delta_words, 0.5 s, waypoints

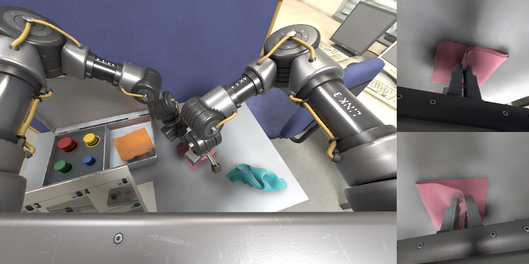R -3 555 257, -9 98 20, -68 8 -73, 14. L -51 556 324, 34 93 -15, 72 -15 67, 5. Base. Head 0 56. Camera 598, 0 83 56, 100 0 0

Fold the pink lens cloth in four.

R left 16 down 12 near 15 tipnear 3 tipleft 3 open 14 L left 19 down 12 near 17 tipnear 4 tipleft 4 open 26 B500500500
